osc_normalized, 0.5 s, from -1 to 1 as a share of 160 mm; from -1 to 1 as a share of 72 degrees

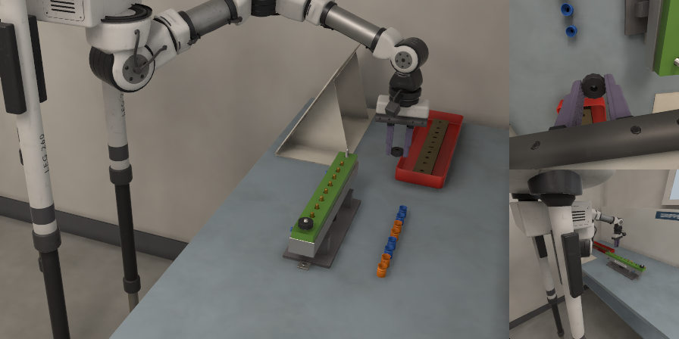R 792 243 139, 2 1 -100, -100 -9 -2, 27. Base. Camera 921 -1127 797, -29 83 -47, 94 34 3

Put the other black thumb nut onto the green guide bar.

[-0.578, -0.026, 0.043, -0.008, -0.004, 0.355, 0.99, 0.000, 0.000, 0.000]
